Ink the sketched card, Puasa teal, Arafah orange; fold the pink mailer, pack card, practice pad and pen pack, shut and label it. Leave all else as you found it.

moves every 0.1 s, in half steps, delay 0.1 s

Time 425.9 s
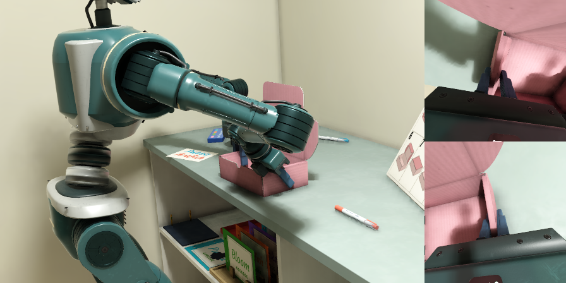C515 R537635623553579531550500413009e529576536 L507632666502600497551496414021e453569720

L497508503
L497502503503498503490
L497500503
L497498503
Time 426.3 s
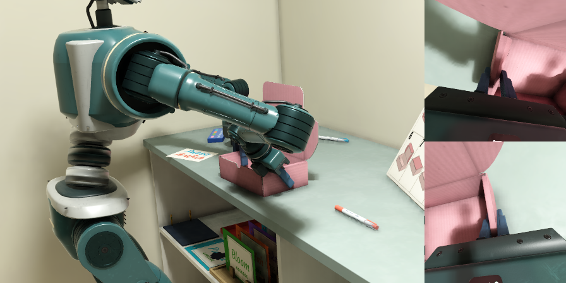C515 R537635623553579531550500414009e529576536 L507632667501600497551497414020e453569720

L498500504503500503490
L497504506503500503490
L497506506503500503491
L497506506504500504491
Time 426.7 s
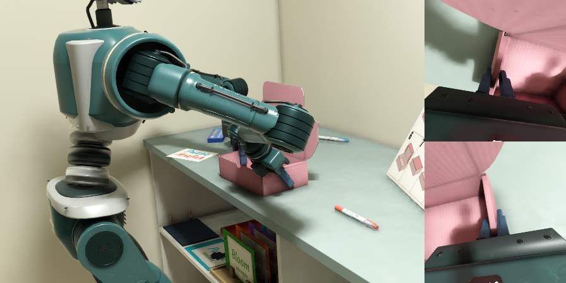C515 R537635623553579531550500414009e529576536 L506632667502600497551497414018e452569720

hold
hold
L500504500504500504514
L502504496504500504512
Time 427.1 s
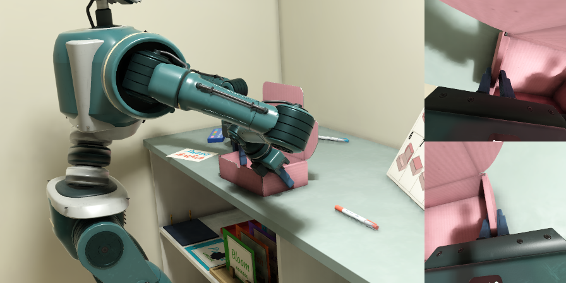C515 R537635623553579531550500414009e529576536 L506632667502600497551497414017e452569720

L503504494
L503502494503500503505
L503508494
L503514494501500501504
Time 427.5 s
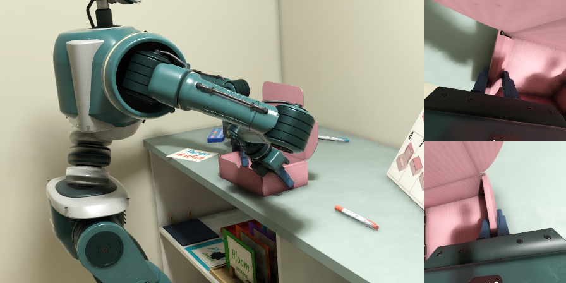C515 R537635623553579531550500414009e529576536 L507632666500600499551499414034e455569718

L502516496
L501516499
L501514499
L501510499500500500495
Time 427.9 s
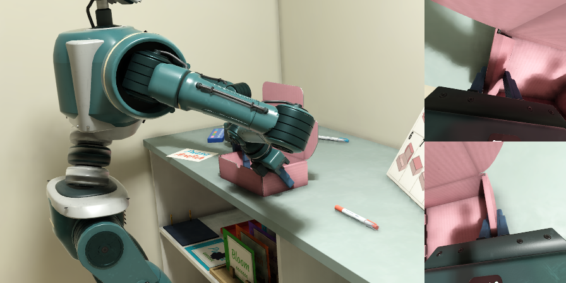C515 R537635623553579531550500414009e529576536 L507636665499600499551499414036e455571717

L499506501
L499504501499500499492
L498502504
L498500504499500499492
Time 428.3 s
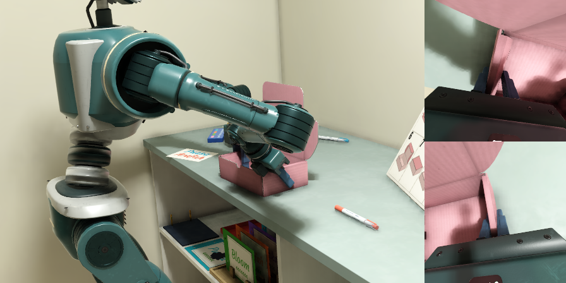C515 R537635623553579531550500414009e529576536 L507636666500600499551499414027e454571718

L497500506
L497500506501500501490
L497500506
L497500506503500500491
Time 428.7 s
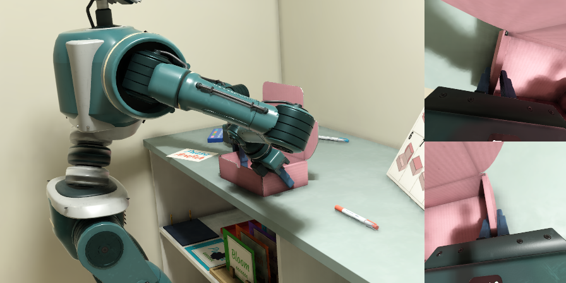C515 R537635623553579531550500414009e529576536 L506636667500600498551498414017e453571719

L497502506
L498502504501500501500
hold
L498502504501500501496
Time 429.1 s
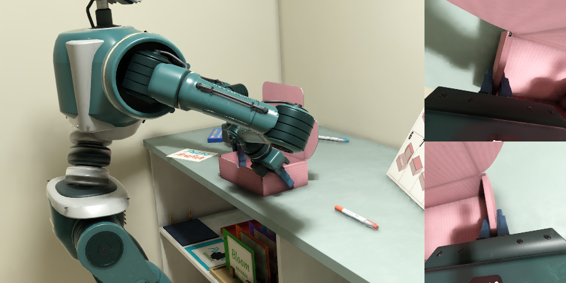C515 R537635623553579531550500414009e529576536 L506636667500600498551498414012e452570719

hold
hold
hold
L503502500500500500497
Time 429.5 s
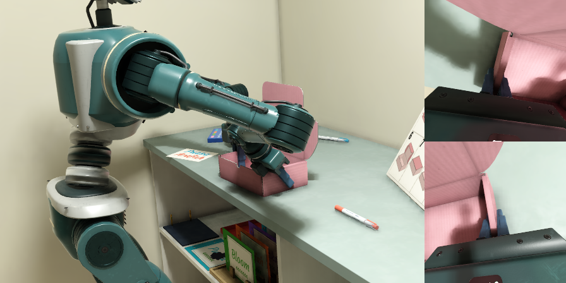C515 R537635623553579531550500414009e529576536 L506636668500600499551499414009e452570719

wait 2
L500502500
L500504500
L501504501503500494500
L504504502506500489500
